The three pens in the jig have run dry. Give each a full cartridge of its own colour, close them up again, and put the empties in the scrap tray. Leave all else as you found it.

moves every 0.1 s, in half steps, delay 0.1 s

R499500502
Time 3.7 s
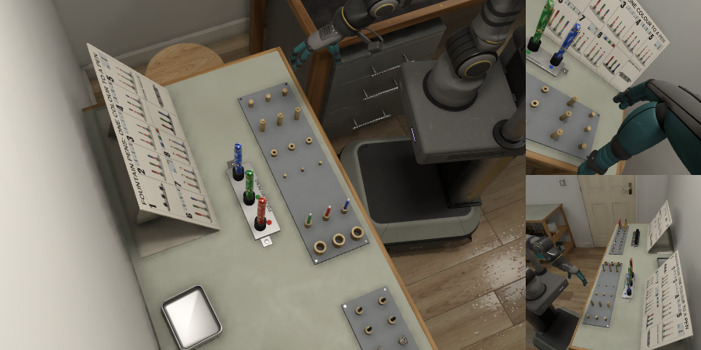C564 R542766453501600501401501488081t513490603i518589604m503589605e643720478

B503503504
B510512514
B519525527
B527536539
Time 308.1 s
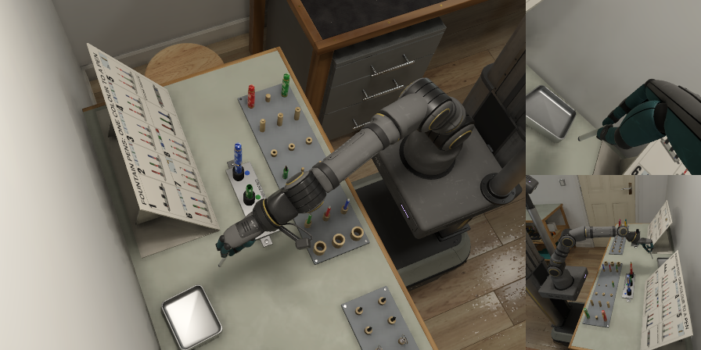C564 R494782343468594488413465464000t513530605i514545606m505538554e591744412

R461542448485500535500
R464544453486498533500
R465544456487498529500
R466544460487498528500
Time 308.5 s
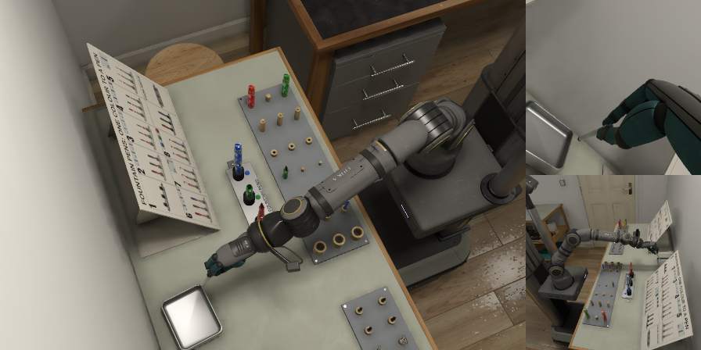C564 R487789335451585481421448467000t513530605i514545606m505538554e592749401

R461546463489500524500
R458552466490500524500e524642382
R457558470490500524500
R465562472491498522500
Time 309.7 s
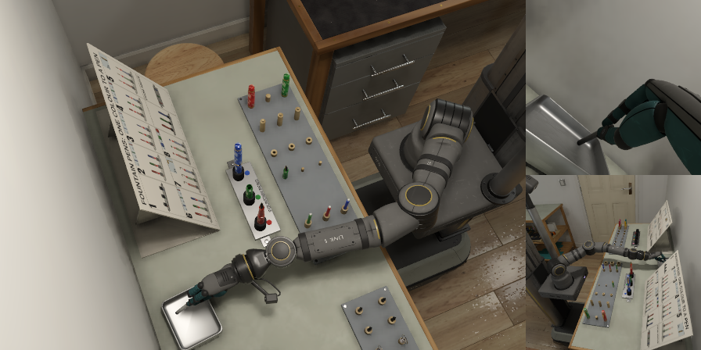C564 R476809326436572473434430472000t514531604i514545606m505537556e596787374

hold
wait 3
R499498504
hold
hold
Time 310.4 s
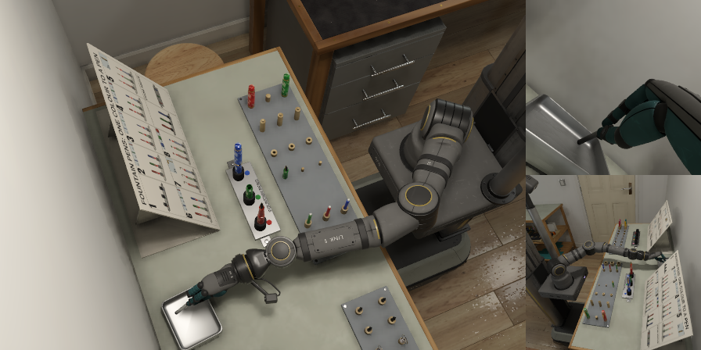C564 R476809326435572473434430472000t513531605i514545606m505537557e596788374

hold
R496504501
R492508500
R492508500
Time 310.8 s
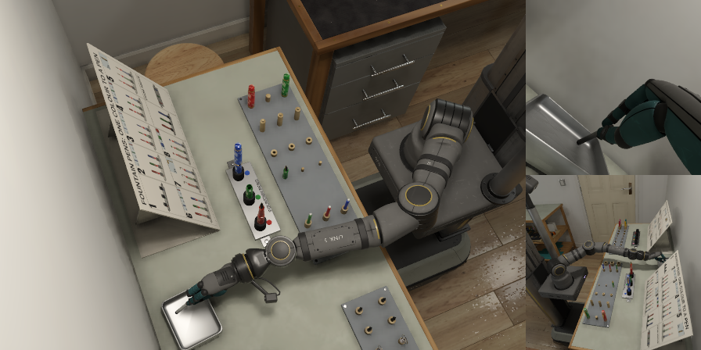C564 R476809326435572473434430472000t513531605i514545606m505537557e596788374

hold
R498502501
hold
hold
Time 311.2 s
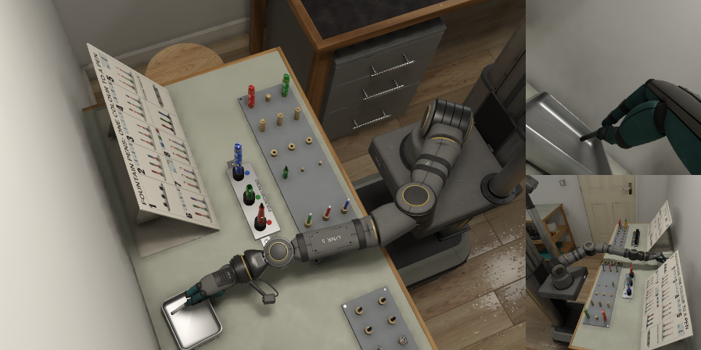C564 R475810326435572473434430472000t513531605i514545606m505537557e594788375

Rt500504499i500496499
Rt500501500i500499500
Rt500499500i500501500
Rt500499500i500501500
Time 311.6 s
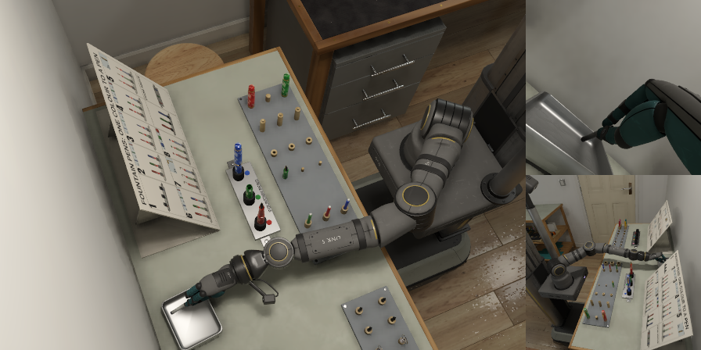C564 R475810326435572473434430472000t513530605i514546606m505537557e594789374

Rt500498500i500502500
Rt501498499i500504500
Rt500495499i499510499m500500501
Rt500490499i498517499m500500503
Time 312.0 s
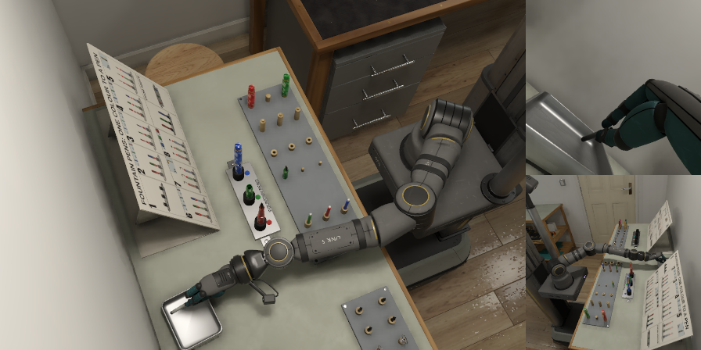C564 R475810326435572473434430472001t513527605i514544606m505537557e594789374

Rt500490500i499515499m500500504
Rt500494500i500509500m500499503
Rt500498500i500503500m500500502
Rm500500502
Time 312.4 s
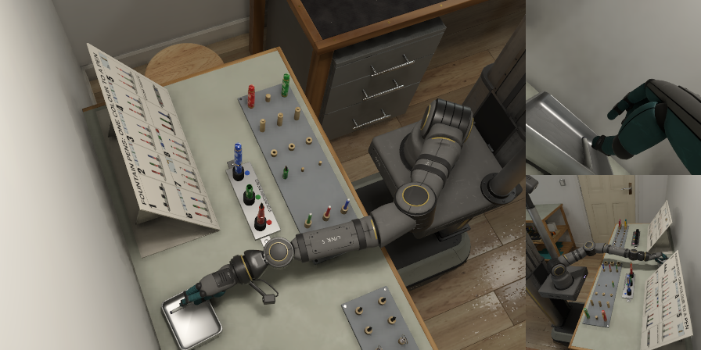C564 R475810326435572473434430472018t513518604i513560605m505536561e594789375

hold
R501498502
R503498503
R508496507
R514494509
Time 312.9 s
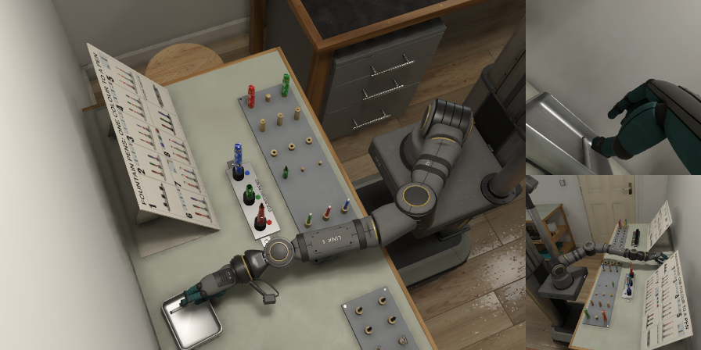C564 R475810326436572473434430472019t513518604i513561605m505536562e595788374

R520488510
R526484510
R531474514
R535464515501500498500
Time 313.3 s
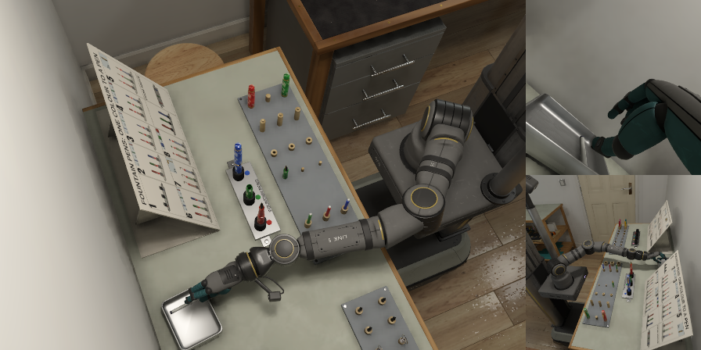C564 R478808327435571473434430472019t513518604i513561605m505536562e598787373

R540450519505500491500
R543444517507500483500
R536454513507500483500
hold
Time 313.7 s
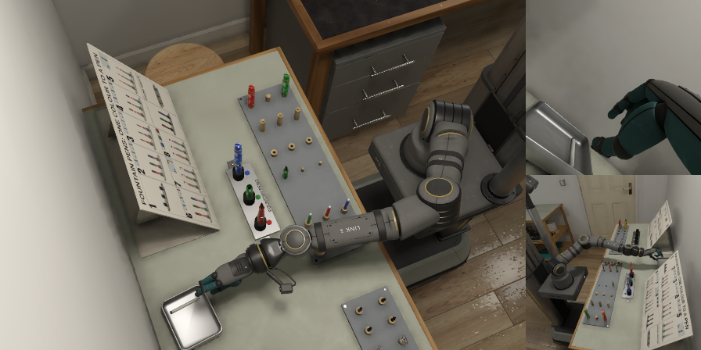C564 R485801330439575475431434471018t513518604i513561605m505536562e604777373

hold
hold
hold
R499498502
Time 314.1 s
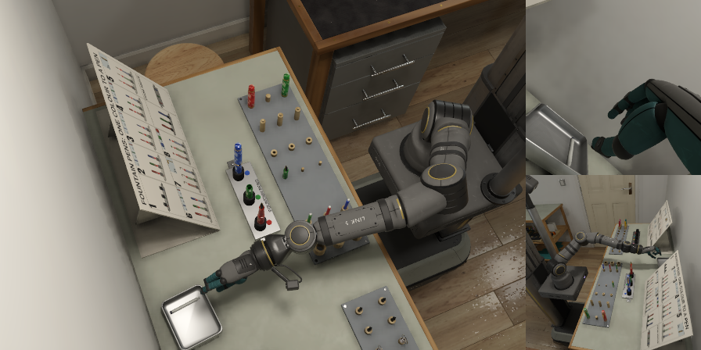C564 R487799330441577476429437470018t513518604i513561605m505536562e605768377

R501498502t500503500i500498500
R509490511502500494500
R519484518504500489500t500507499i500493499m500500498
R529478528507502483500t499500500i500499500m500501500
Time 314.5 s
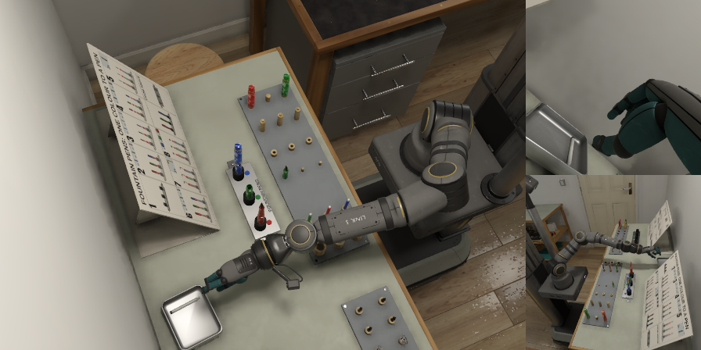C564 R488798330442578476428438470015t513520604i513560605m505536562e605767378

R539474529508500480500t500504499i500496499m500500499
R546466527509500478500t500498500i500501500m500500501
R557450526510498476500
R568438529512498474500t500498501
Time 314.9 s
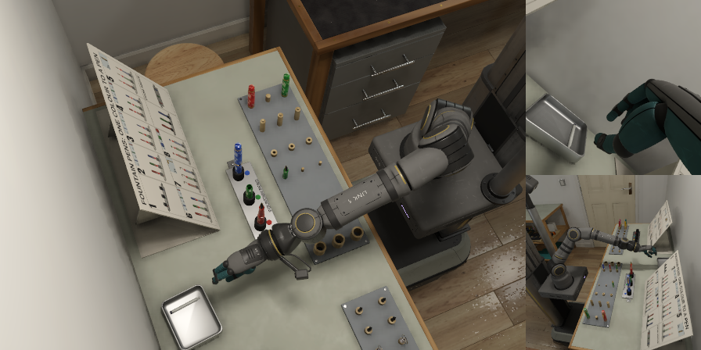C564 R493796335451585480421448468012t513522604i513557605m505537562e602752390

R577436534513496471500
R580446539514496467500
R581460544515496465500
R581474550515498465500
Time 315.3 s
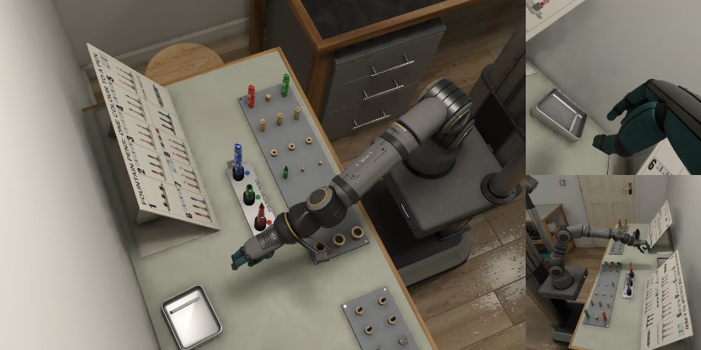C564 R504786341464592486415462465014t513521605i513558605m505537562e600740410

R580488552514498467500
R579496556512498466500
R576500561512500468500
R574502566512500468500
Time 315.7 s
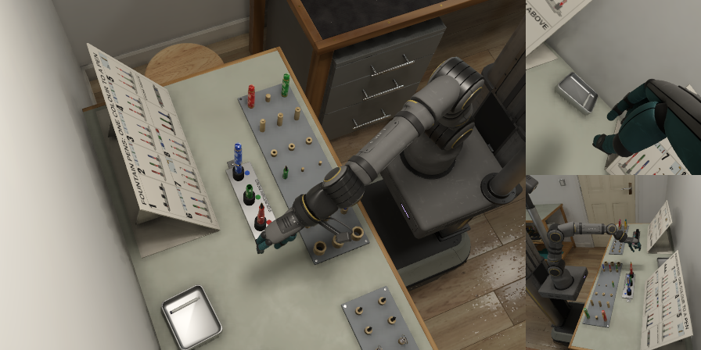C564 R517784350480598493410479462014t513521605i513558605m505537562e605736419

R571508570511500472500
R564516572509500478500
R557524574508500481500
R552528577505500485500
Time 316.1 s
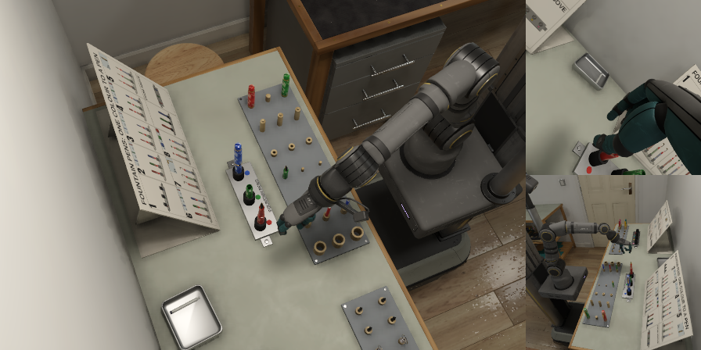C564 R529785361493600499408493461014t513521605i513558605m505537562e613733425

R545534572504500489500
R538542566503502490500
R531548549
R522548532
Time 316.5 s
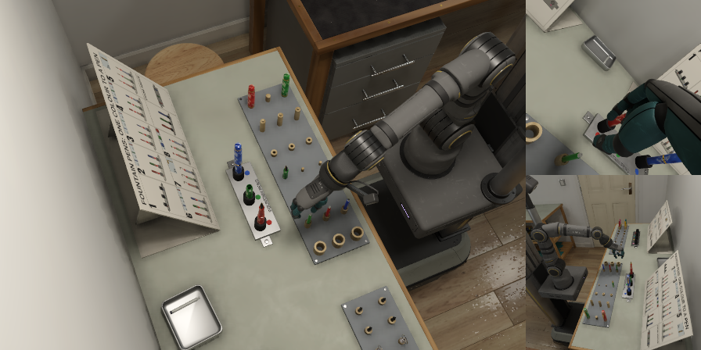C564 R536790372499600501408499461014t513521605i513558605m505537562e621732431

R515542519
R509534511501500498500
R504522507
hold
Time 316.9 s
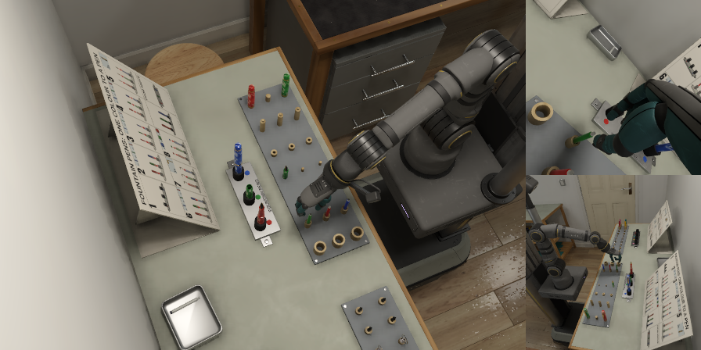C564 R539797375500600501408501461014t513521605i513558605m505537562e623732433

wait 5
R498500499
hold
hold
R501504498t500502500i500501501
R501510498t500506499i500497500m500500499
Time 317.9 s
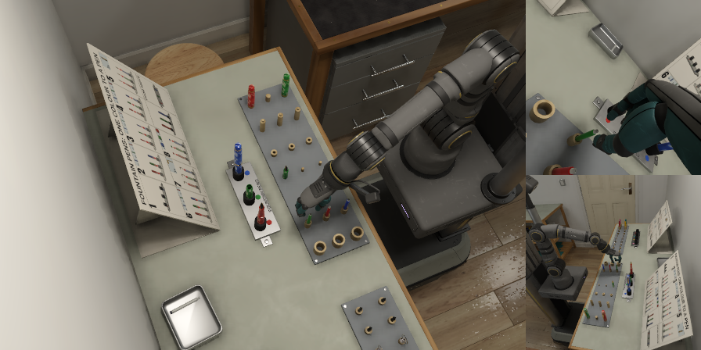C564 R539798375501600501408501461014t513521605i513558605m505537562e623732433

R502518499t500501500i500499500m500500501
R502524501t500503499i500497499m499500500
R502528501t500498500i500499500m500500501
R500528500
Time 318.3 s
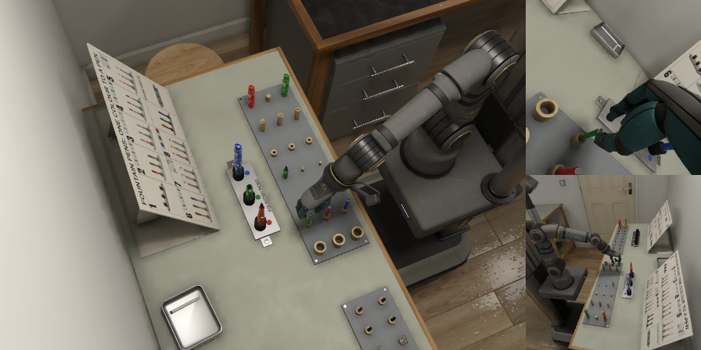C564 R540800375501600501408501461010t513524604i513556605m505536562e623732432

R498524499
R498520499
R499514502
R499510502
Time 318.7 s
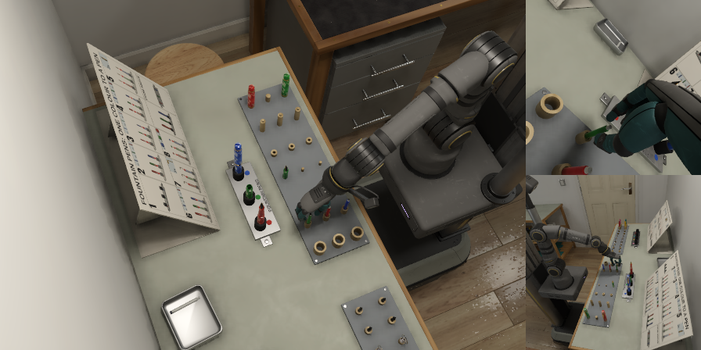C564 R540804375501600501408501461011t513523604i513556605m505536563e622732432

hold
hold
hold
hold
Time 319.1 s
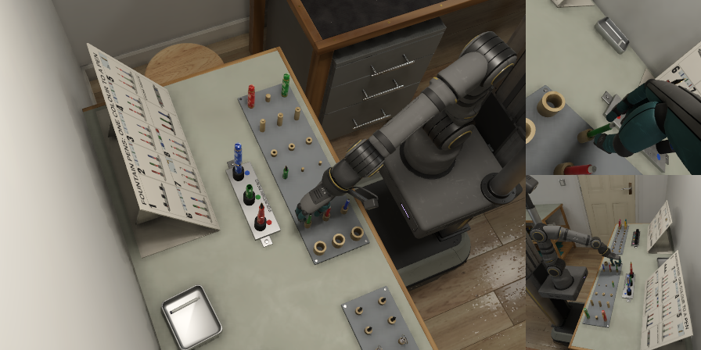C564 R540805375501600501408501461011t513522604i513556605m505536563e621732432

R498500501t500504500i500496500
hold
Rt500504500i500496500
R498500501t500504500i500495500
hold
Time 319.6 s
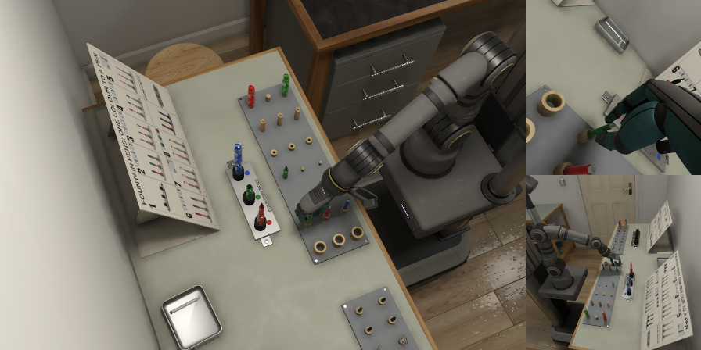C564 R540805375501600501408501461005t513526604i513552605m505536563e621732431

Rt500504500i501495500
Rt500504500i501495500
Rt500504500i501495500
Rt500501499i500498499
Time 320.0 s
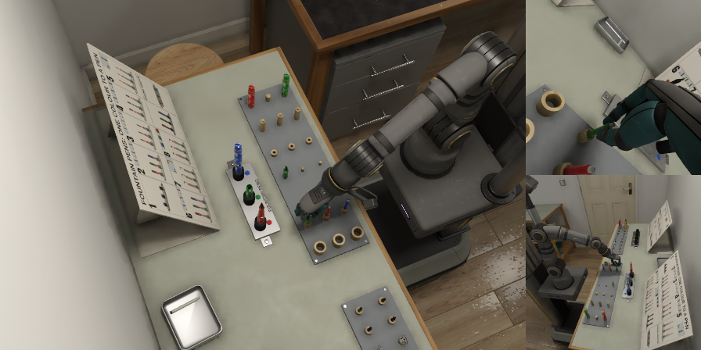C564 R540805375501600501408501461000t513530605i514547606m505536563e621732431

Rt501505498i501494497m500500498
Rt501506498i501494497m500500497
Rt501507498i501494498
Rm500500497
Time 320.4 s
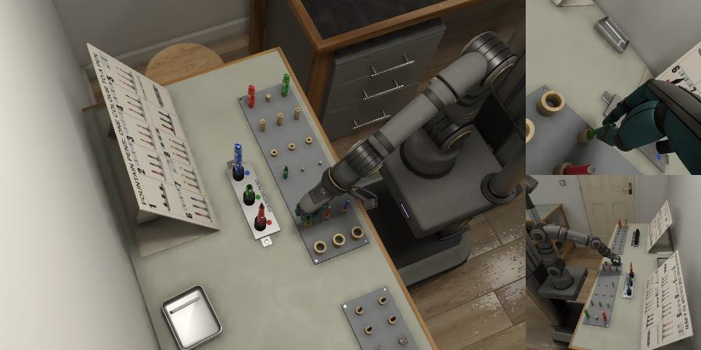C564 R540805375501600501408501461000t513530604i514546605m505537561e621732431

Rm500500497
Rt500505499
Rt500503499i500497499m500500497
Rm500500498
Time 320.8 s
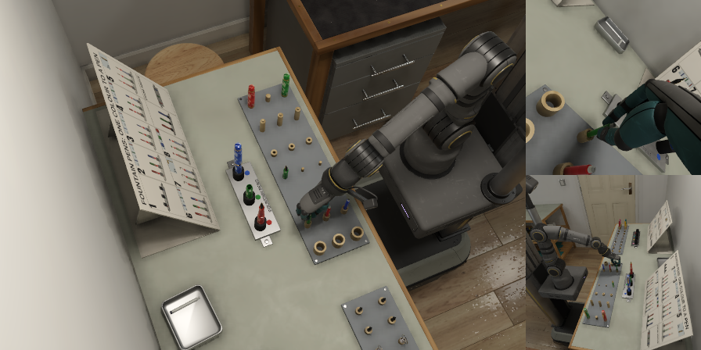C564 R540805375501600501408501461000t513530604i514546605m505537558e621732431

R499498502
R500494500m500500501
R500488500
R500482500
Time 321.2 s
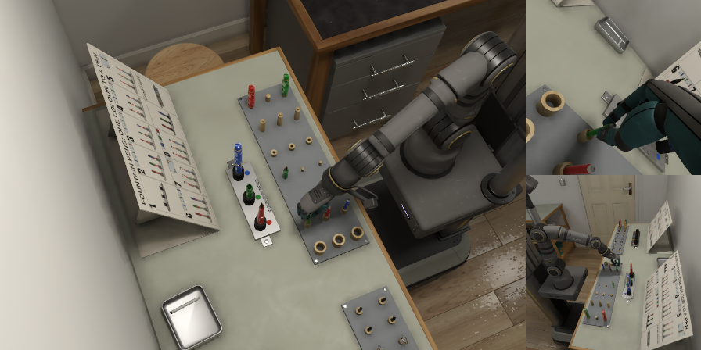C564 R540805375501600501408501461000t513530604i514546605m505537557e621732432

R500474500
R500468500
R500464500
R498462499
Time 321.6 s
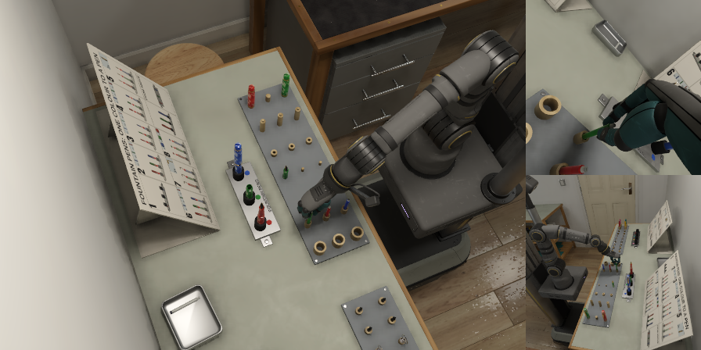C564 R540801375501600501408501461000t513530604i514546605m505537557e622732432

R492460506
R482456518
R472454531
R460454542
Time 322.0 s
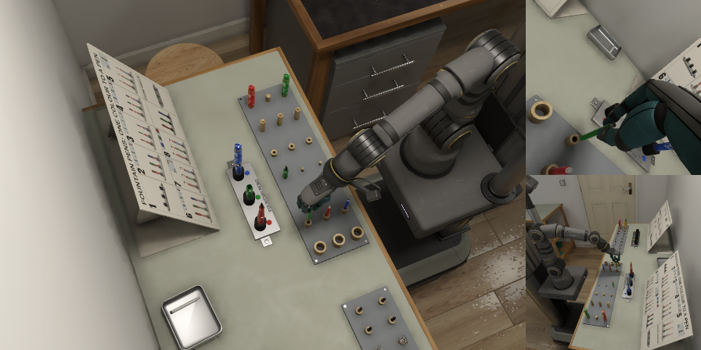C564 R539795376501600501408501461000t513530604i514546605m505537557e624732433

R454456549
R448460553
R446462553
R446466548
